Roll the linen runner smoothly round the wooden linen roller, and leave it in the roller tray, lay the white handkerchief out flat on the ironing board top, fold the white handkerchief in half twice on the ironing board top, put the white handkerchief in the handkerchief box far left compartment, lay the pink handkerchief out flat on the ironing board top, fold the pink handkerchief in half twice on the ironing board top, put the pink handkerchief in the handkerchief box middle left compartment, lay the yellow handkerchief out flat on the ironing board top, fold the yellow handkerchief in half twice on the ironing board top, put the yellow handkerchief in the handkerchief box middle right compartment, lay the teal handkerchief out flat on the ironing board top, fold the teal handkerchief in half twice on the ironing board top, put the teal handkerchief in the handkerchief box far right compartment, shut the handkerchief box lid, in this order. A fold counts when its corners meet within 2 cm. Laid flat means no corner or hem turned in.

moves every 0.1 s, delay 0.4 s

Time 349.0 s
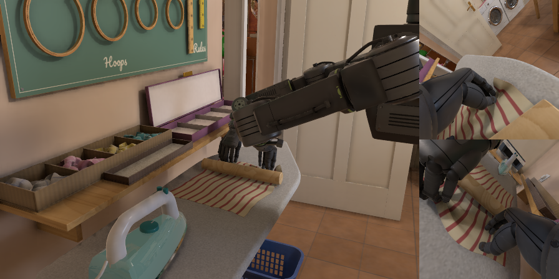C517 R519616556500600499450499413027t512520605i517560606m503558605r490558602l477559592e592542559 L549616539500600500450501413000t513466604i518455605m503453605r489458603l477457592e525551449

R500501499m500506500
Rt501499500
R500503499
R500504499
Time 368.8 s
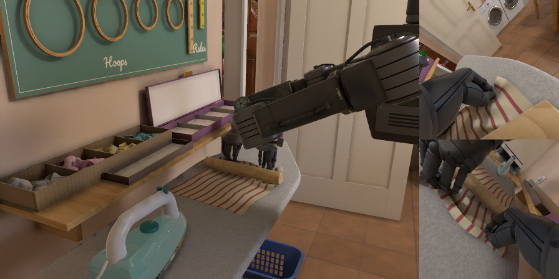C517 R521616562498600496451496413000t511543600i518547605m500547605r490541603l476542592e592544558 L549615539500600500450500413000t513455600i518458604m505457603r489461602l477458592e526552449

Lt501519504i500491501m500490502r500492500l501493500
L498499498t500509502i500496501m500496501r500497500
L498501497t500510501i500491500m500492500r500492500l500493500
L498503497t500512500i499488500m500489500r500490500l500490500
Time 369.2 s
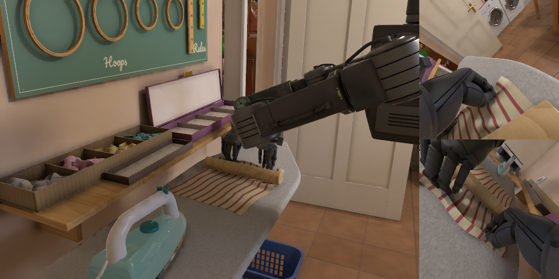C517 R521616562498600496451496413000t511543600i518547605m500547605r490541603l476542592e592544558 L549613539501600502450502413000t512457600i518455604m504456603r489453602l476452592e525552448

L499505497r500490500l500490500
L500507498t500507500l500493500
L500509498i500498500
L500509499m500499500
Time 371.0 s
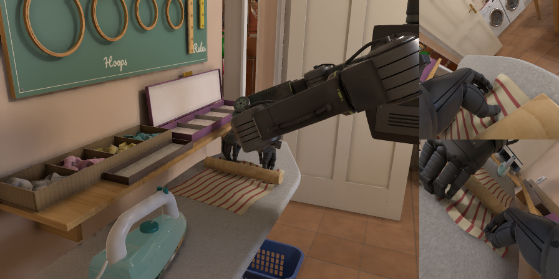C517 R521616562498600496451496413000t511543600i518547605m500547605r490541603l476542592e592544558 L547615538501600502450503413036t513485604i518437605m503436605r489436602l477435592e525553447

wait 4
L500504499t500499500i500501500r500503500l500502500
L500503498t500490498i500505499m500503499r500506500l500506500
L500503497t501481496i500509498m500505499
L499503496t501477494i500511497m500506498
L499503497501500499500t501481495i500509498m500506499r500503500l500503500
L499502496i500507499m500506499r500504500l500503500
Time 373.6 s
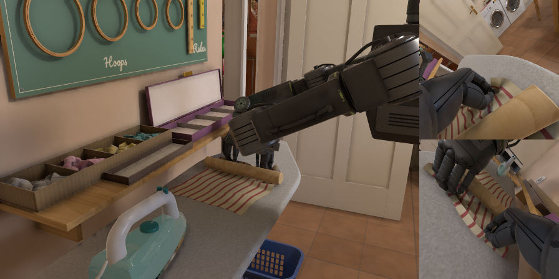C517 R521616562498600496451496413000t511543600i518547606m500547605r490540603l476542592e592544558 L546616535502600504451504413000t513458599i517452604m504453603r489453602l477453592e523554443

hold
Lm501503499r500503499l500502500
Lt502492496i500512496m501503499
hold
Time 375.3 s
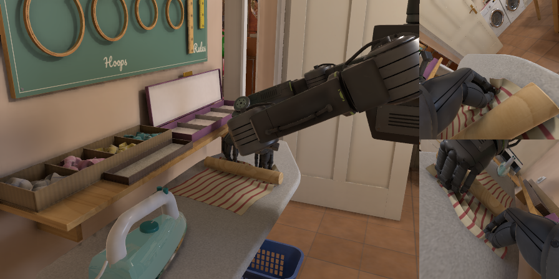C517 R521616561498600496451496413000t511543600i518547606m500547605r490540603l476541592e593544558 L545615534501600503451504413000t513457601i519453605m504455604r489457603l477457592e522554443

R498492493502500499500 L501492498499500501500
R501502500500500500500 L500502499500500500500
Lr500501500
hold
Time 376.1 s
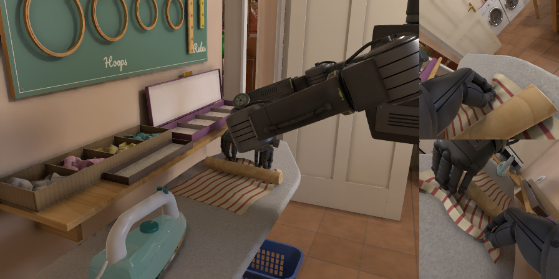C517 R520614561499600497450497413000t511543600i518547606m500546605r490540603l476541592e593542559 L545614534501600501451502413000t512457600i518455605m503457604r489459602l477458592e522553443

R501499498 L501499500t502493497i499508497m500502499r500499500l500499500
R500497497 L501496500t501500500i499504498m500499500r500496500l500497500
R500494496501500500500 L501493501t500514503i500494500m500492501r500492500l499490500
R499493495501500499500 L501491501t500517504i500492501m500491502r500488501l500491500
R499492494502500499500 L500490501499500501500t501515504i500494501r500491500l499492500
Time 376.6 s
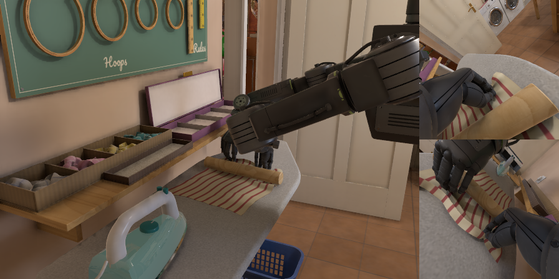C517 R520614561499600497450497413000t511543600i518547606m500546605r490540603l476541592e593542559 L545614534501600502451502413000t512456600i518456605m503457604r489460602l477458592e522553443

R499492493 L500490501t500510502i499494501m500494501r500494500l500494500
R499491492 L501490502t500506501i499495500m500495500r500495500l500494500
R499492491 L501490502t500507500i500493500m500494500r500493500l500494500
R498492490 L501489503t500503500i500497500m500497500r500496500l500497500
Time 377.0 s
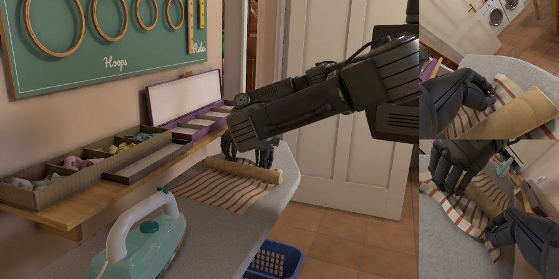C517 R520612560499600498450498413000t511543600i518547606m500546605r490540603l476541592e594541560 L545612534501600501451502413007t512469604i518450605m503450605r489450602l477449592e522552443

R497492489t508530477 L501489504t500504500i500496500m500496500r500496500l500496500
R497492488 L501489504t500503500r500497500l500496500
R497492488 L501490504t500508500i500492500m500492500r500492500l500491500
R497494490 L501492503t500512500i500488500m500488500r500488500l501490500
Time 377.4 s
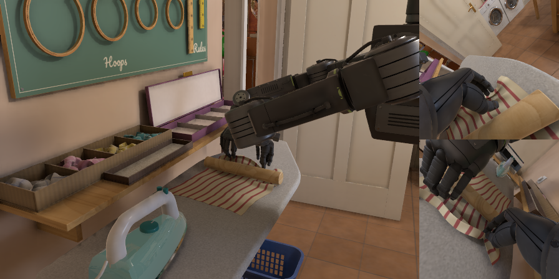C517 R519610558500600499450499413000t511543600i518547606m500546605r490540603l476541592e595540561 L545609535500600501450500413022t512478605i518443606m503443606r489443602l477442592e521550444

R498496493 L501495502
Ll500496500
L500499500l499497500
Rm504486492
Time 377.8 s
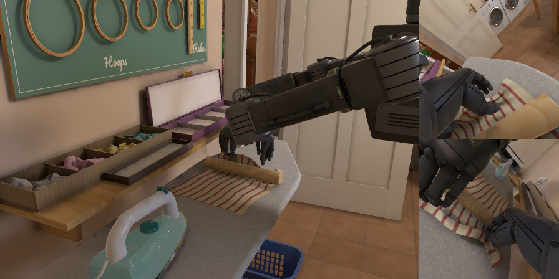C517 R518607555500600499450499413000t511543600i518547606m500546606r490540603l476541592e595538562 L545606536500600500451500413033t512483605i518437606m503437606r489437602l477435592e521549445

Rt508530476 Ll500499500
hold
hold
hold
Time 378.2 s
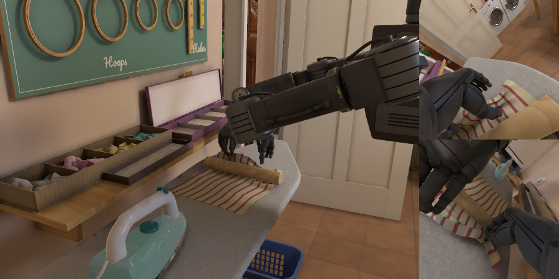C517 R517606554500600499450499413000t511543600i518547606m500546606r490540603l476541592e595538562 L545605537500600500450500413050t512491605i518429606m503429606r489429602l477428592e521548446

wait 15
R500496496
R500492492
R498489490
R497487489
R496487488501499499500e496489501
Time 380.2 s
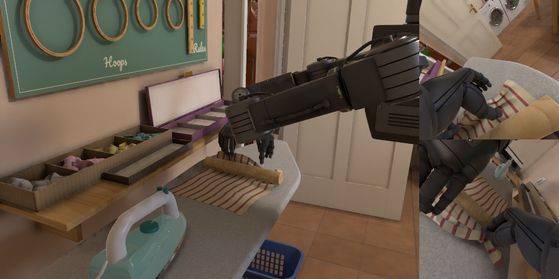C517 R517606553499600499450499413000t512544600i518547606m503547606r490540603l476541592e595538562 L545605537500600501450500413050t512492605i518429606m503429606r489429602l477427592e521548446

R496487487
R496487487
R496487489
R497490492
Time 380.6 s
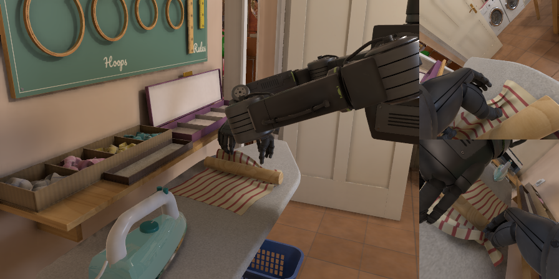C517 R517603551499600499450499413000t512544600i518547606m503547606r490540603l476541592e596536563 L545605537500600500450500413050t512492605i518429606m503429606r489429602l477427592e521548446

hold
R500498497
hold
hold
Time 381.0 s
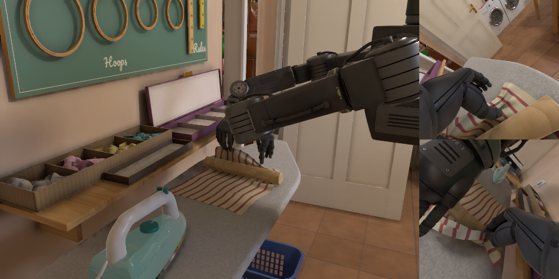C517 R515599548500600500451500413000t512544600i518547606m503547606r490540603l476541592e595533563 L545605537500600501450500413050t512492605i518429606m503429606r489429602l477427592e521548446

hold
L497503502497500501500t500499500m500501500r500502500l500502500
L494505504495500503500t501494500i500502500m500502500r500504500l500504500
L492507506493500504500t500499500i500501500r500502500l500501500
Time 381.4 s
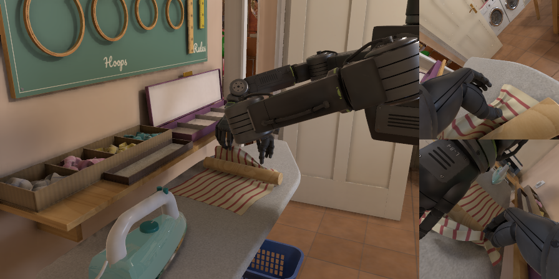C517 R515598547500600500451500413000t512544600i518547606m503547606r490540603l476541592e594533563 L545605537500600501451500413050t512492605i518429606m503429606r489429602l477427592e521548446

L492507505492500505500t500497500i500504500m500504500r500503500l500502500
L494508503t500496499m500502499
L497508501t500499500i500501500m500502500r500502500l500501500
L498509499t500498500i500502500m500502500l500501500
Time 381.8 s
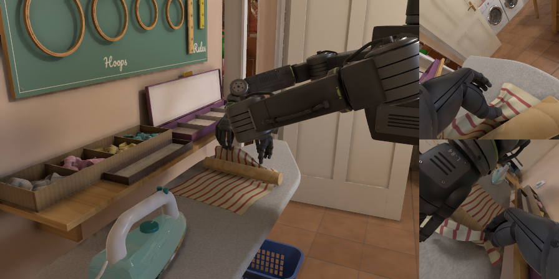C517 R515598547500600500451500413000t512544600i518547606m503547606r490540603l476541592e594533563 L544605538499600497451497413046t513489605i518430606m503430606r489431602l477430592e522548447

L500510499t500492499i500505499m500504500r500501500l500502500
L500511498t500498500i500502500m500501500
L500512498t500501500i500501500m500501500r500501500
L499512498
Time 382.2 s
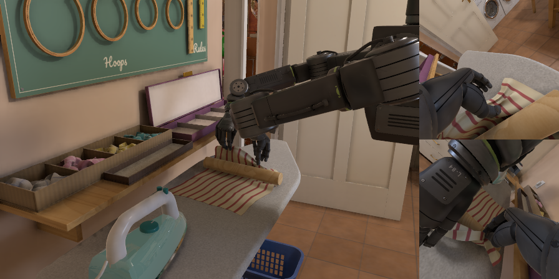C517 R515598547500600500451500413000t512544600i518547606m503547606r490540603l476541592e594533563 L542608539495600491451490414041t513487604i517433606m503433605r489433602l477431592e524547451

L498512499e504502502
L499509499
hold
hold
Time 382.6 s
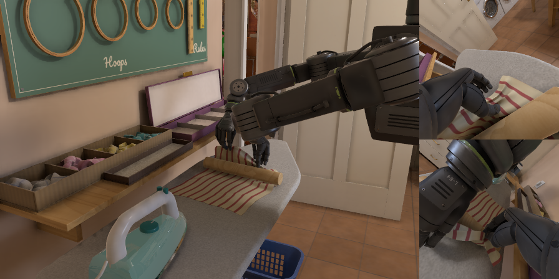C517 R515598547500600500451500413000t512544600i518547606m503547606r490540603l476541592e594533563 L542611539495599491451490414037t513484604i517435605m503435605r489434602l477433592e525548452

hold
hold
L500500498t500499500i500502500m500502500r500502500
L500499497t500496500m500501500r500507500l500506500
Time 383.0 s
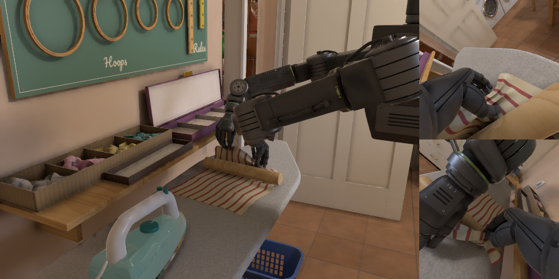C517 R515598547500600500451500413000t512544600i518547606m503547606r490540603l476541592e594532563 L541613539495599491451490414038t513486604i517435605m503435605r489434602l477433592e526549452

L499499496t501485497i500508499m500504499l500507500
L498498495t500496500i500504500m500505500r500504500l500502500
L498498495t500497500i500505500m500505500r500506500l500504500
L499498495t500498501i500506500m500506500r500506500l500507500
L500498496499500500500t500493500i500505500m500507500r500506500l500510500
Lt500497500i500505500m500505500r500506500l500505500
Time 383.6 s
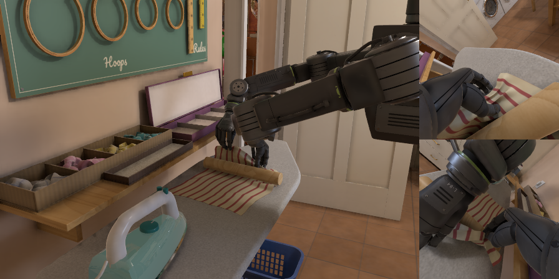C517 R515598547500600500451500413000t512544600i518547606m503547606r490540603l476541592e594532563 L541613538495600491451490414031t513481604i517438605m503437605r489440602l477438592e526549452

Lt500497500i500504500m500505500l500504500
L500500498t500497500i500504500m500504500
Lt501491497i500505498m500503499r500503500l500504500
Lt502477491i500512496m500506498r500504500l500504500
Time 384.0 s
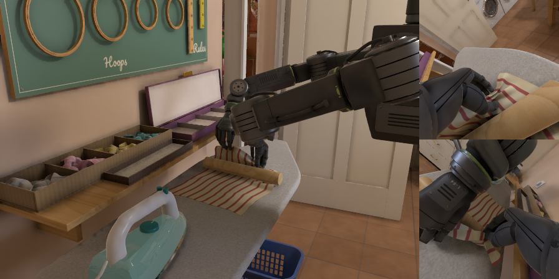C517 R515598547500600500451500413000t512544600i518547606m503547606r490540603l476541592e594532563 L540613537495599491451490414018t513475604i517446605m503445605r489446602l477445592e525549450

Lt504468483i499518492m501509496r500504500l500504500
L501500499t503474485i499515493
Li498517492m500507497r500502500l500502500
Lt504477486i498518492m500507497r500502500l500502500
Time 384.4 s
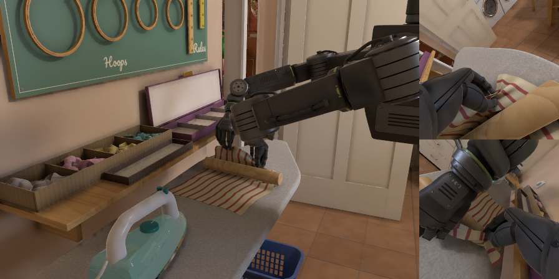C517 R515598547500600500451500413000t512544600i518547606m503547606r490540603l476541592e594532563 L540612537495599491451489414008t513471604i517450605m503450605r489451603l477449592e524548450

Lt504477486
Lt503477486i497519492m501508497r500502500l500502499
hold
Lt504476485l500502500
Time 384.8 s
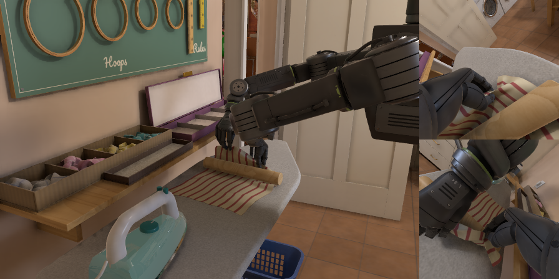C517 R515598547500600500451500413000t512544600i518547606m503547606r490540603l476541592e594532563 L540612537495599490451489414000t513462601i518451605m504454604r489455603l477453592e524548450

Li498520491m500508496r500501499
hold
Lt504475485r500501500
Lm501509496
hold
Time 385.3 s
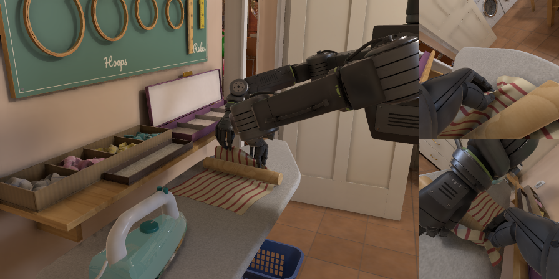C517 R515598547500600500451500413000t512544600i518547606m503547606r490540603l476541592e594532563 L540612537495599490451489414000t513461601i518452605m504454604r489457602l477456592e524548450

R499500497 L501498498501500500500r500501500
R498499496 L500495496502500500500i496520491l500501500
R496499493 L499492495503500499500
R496499492500501500500 L498491494503500498500t504475485
R495499491 L498490494503500498500
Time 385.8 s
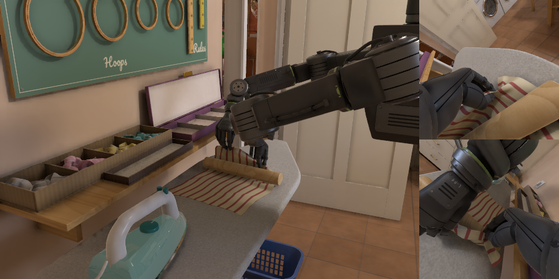C517 R515598547500600500451500413000t512544600i518547606m503547606r490540603l476541592e594532563 L540612537495599490451489414000t514461601i520452605m504454605r489458602l477456592e524548450

R495499491 L498491493503500498500i497521490m500510495
R494500490 L498491492503500499500r500501500
R494501489 L497491491503500499500l499501500
R493502487 L497491491503500498500t504474484
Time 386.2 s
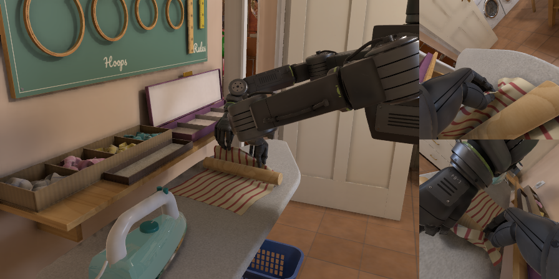C517 R514598545500600500451500413000t512544600i518547606m503547606r490540603l476541592e593532563 L540610536495600493451492413000t513461601i519452606m504454605r489459602l477457592e523548448

R493503486 L497492491503500498500
R493504485 L497493491503500498500
R493505485 L497495490503500498500
R493506485 L497497490
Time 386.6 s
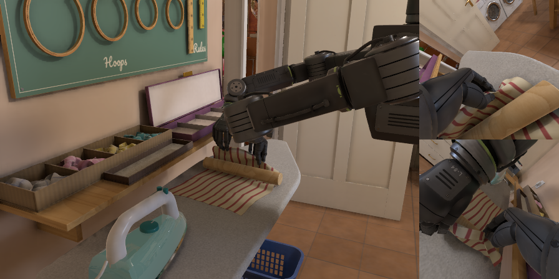C517 R512598543500600500450500413000t512544600i518547606m503547606r490540603l476541592e592532562 L539607534497600496451495413000t513460601i519452606m504454605r489459602l477457592e520547444

R492506486 L496499490
R492508486 L496500491
R493509488 L496500491
R494511488 L496501491
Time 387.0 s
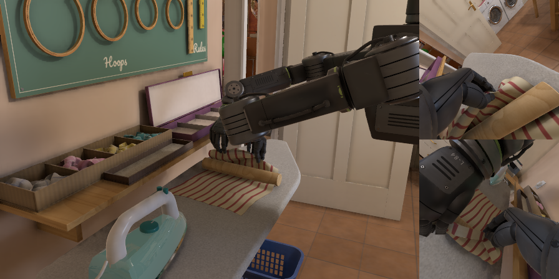C517 R510599539501600500450500413000t512544600i518547606m503547606r490540603l476541592e590533560 L538605531499600499451499413000t513460602i519452606m504453605r489460602l476458592e517547440

R495512488 L496501490
R495514490500500501500 L496501490
R495515491e491506491 L496500490
R496512493 L497500493
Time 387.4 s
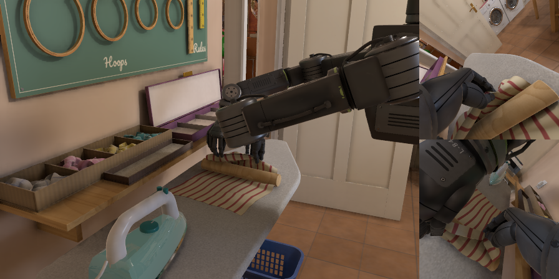C517 R507601535501600500450500413000t512544600i518547606m503547606r490540603l476541592e587535558 L536604529500600500451500413000t513460602i519452606m504453605r489460602l476458592e516548437

R498508496
Ri497474485
hold
hold
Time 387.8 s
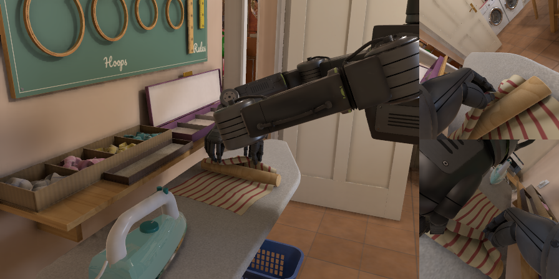C517 R505605532500600500450500413000t512543600i518547606m503547606r490540603l476541592e585537555 L535605526500600500451500413000t513460602i519452606m504453605r489460602l476458592e515548434

hold
R501501499500500500500
hold
hold
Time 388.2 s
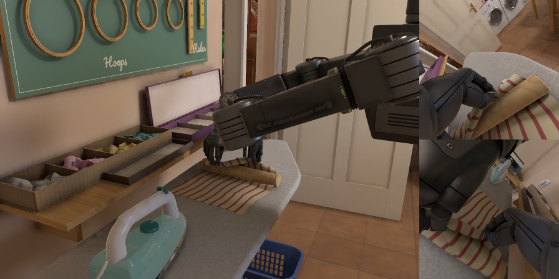C517 R505606531500600500450500413000t513544600i519546606m503547606r490540603l476541592e584537554 L534604525500600500451500413000t513460602i519452606m504453605r489459603l476458592e514548434

R500500500
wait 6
Rm501484491
hold
Rr500499500
hold
hold
hold
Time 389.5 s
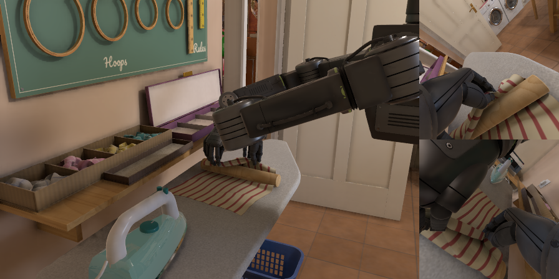C517 R505606531500600499450500413000t512544600i519546606m503548606r490540603l476541592e583537554 L534604525500600500451500413000t513460602i519452606m504453605r489459603l476458592e514548434

hold
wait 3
Rt507530477
hold
hold
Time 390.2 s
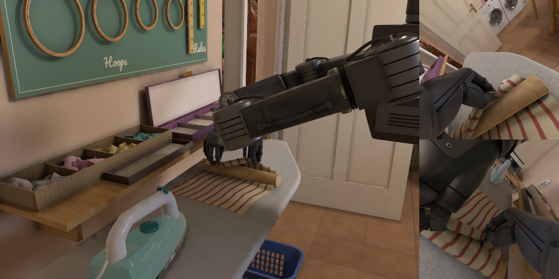C517 R505606531500600499450500413000t512544600i519546606m502547606r490539603l476541592e583537554 L534604525500600500451500413000t513460602i519452606m504453605r489459603l476458592e514548434

Rt507530476i496473486l501499500
hold
Ri496473485m503484491r500499500
hold
Ri496474485
Rt507530476 Lt503480489i497518492m499508496r500499500l500499500
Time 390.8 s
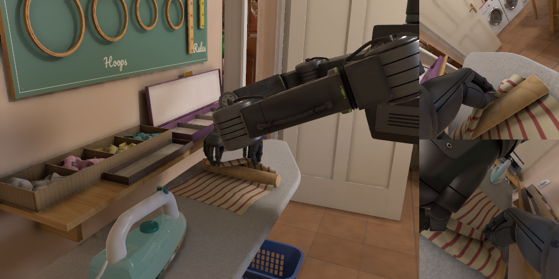C517 R505606531500600499450500413000t512545600i519545606m502547606r490539603l477540592e584538554 L534604525500600500451500413000t513460602i519451606m504453605r489459603l476458592e514548434

L502500500t501493497i498510496m499504498r500496500l500496500
Lt499511502i497497499m499494500r500489500l500487500
L503499501t500512503i496496500m500497500r500494499l501491500
L504495502t501516503i497494500m501494500r501491499l502494499
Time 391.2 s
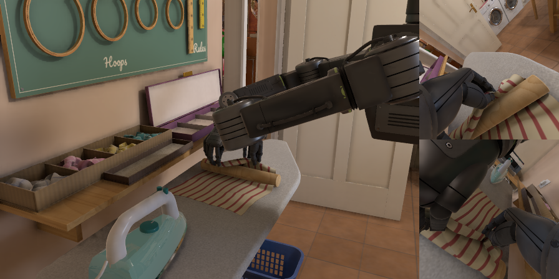C517 R505606531500600499450500413000t512546600i519545606m501546606r490538603l477540592e584538554 L534604525500600500451500413000t513460602i519452606m504453605r489459603l476458592e514548434

Rm502490494 L506491503t501508502i499498500m500498500r501497500l501499499
L508487504t500507500i499494500m500494500r500492500l500494500
L511486505t500501500i500498500m500499500r500498500l500497500
Rt506526478m501490494 L514489505t500505500i500494500m500494500r500494500l500493500e499491507
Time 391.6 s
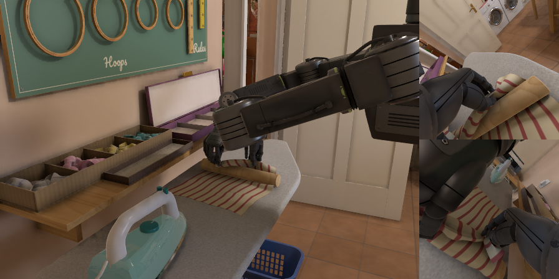C517 R505606531500600500450500413000t513549599i519544606m502541604r490538603l477540592e583538554 L535604525500600500451500413007t512469604i518450605m503450605r489451602l476448592e514548434

L517493506t500501500i500499500m500499500r500499500l500498500e501494508
L519498506t500506500i500494500m500493500r500494500l500493500
L522501505t500501500i500499500m500499500r500499500l500499500
Ri496474485 L526504505t500506500i500494500m500494500r500494500l500494500
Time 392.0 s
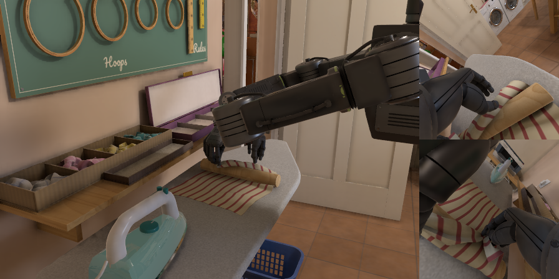C517 R505606531500600500450500413000t514549599i519544606m504541604r490538603l477540592e583538554 L537601527500600500451500413019t513476605i517445605m503445605r490445602l477444592e514546435

L529505505t500509500i500491500m500492500r500491500l500493500
L524505504
Lr500495500l500495500
L508502500t500502500
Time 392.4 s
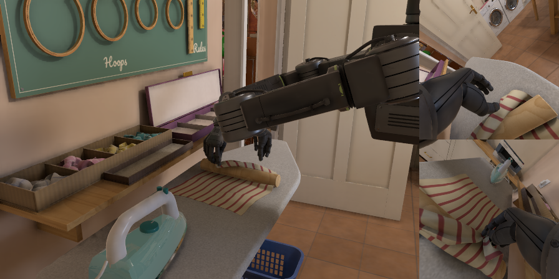C517 R505606531500600500450500413000t513549599i519544606m503540603r490538603l477540592e584538554 L543599529500600500451500413027t513480605i517441605m503441605r490441602l477439592e515545438

hold
hold
hold
L499504501496500503500t500499500i500501500m500501500r500501500l500501500
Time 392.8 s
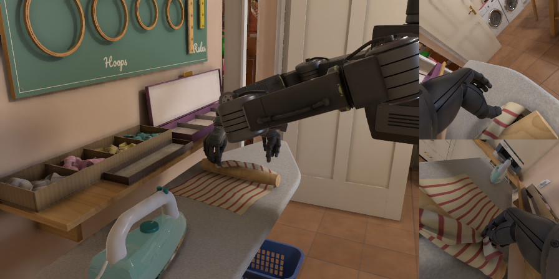C517 R505606531500600500450500413000t513549599i519544606m503540603r490538603l477540592e583538554 L549601530500600500451500413044t513489605i517432605m503433605r490432602l477431592e517546440

L497507502492500505500t500498500i500502500m500502500r500502500l500502500
L496510503489500507500t500493500i500503500
L496512503488500507500t500498500m500502500r500502500
L496514502487500508500t500494499i500503499m500502499l500501500
